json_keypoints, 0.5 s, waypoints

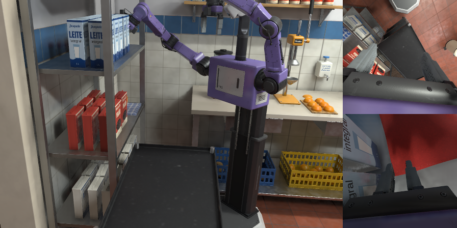R 510 -531 1405, 43 -43 -79, -71 -70 0, 27. L 293 -18 1492, 0 0 -100, 0 100 0, 94. Camera 1513 1101 1651, -61 -71 -35, -76 65 3
{"right": {"points": [458.3, -478.8, 1500.4, 526.1, -514.5, 1405.2, 493.0, -547.1, 1405.2]}, "left": {"points": [293.3, -18.1, 1612.0, 293.4, 38.8, 1492.0, 293.5, -75.2, 1492.0]}}

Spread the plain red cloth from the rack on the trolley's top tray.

{"right": {"points": [463.4, -484.8, 1485.7, 533.7, -518.5, 1391.5, 502.0, -552.5, 1391.5]}, "left": {"points": [292.8, -17.8, 1612.0, 293.0, 39.3, 1492.0, 293.0, -74.7, 1492.0]}}
